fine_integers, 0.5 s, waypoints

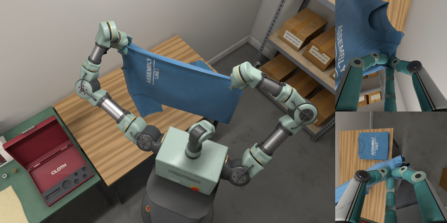R 422 -88 1371, 49 1 -87, -75 -50 -43, 3, tips 0 -8 145, 5 6 145, -11 5 141. L 421 504 1372, 50 1 -87, 0 100 1, 4, tips 0 0 144, 12 -9 143, -11 -10 145. Base. Camera -439 -44 2445, 47 17 -87, 37 -93 2
42162,-8804,137108,-24338,13992,-6389,281,0,-773,14525,528,628,14479,-1136,464,14084,42053,50390,137240,59,26176,136,389,0,-29,14416,1233,-852,14260,-1092,-964,14486,0,0,0

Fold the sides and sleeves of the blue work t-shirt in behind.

42165,-8618,137131,-24355,13987,-6412,2153,0,1765,12740,-2238,-1342,11741,1084,-613,12581,42029,50667,137181,38,26176,124,2197,0,-2291,12684,-1097,650,12475,1861,1063,11993,539,-527,1260
